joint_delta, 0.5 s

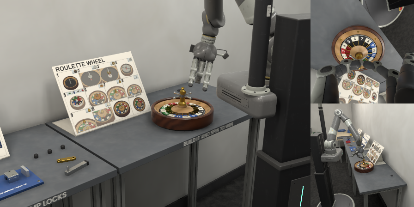R joints -73 29 -74 140 47 55 149, 410 95 181, 5 21 -98, -86 50 6, 5, tips 0 -16 157, 30 121 160, 0 12 159, -30 126 155. Torso joints 871. Base. Camera -1041 952 701, 85 -39 -35, -41 -91 0

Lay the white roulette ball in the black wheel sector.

R513507517504515497489495t500511493i500505495m500481488r500500500
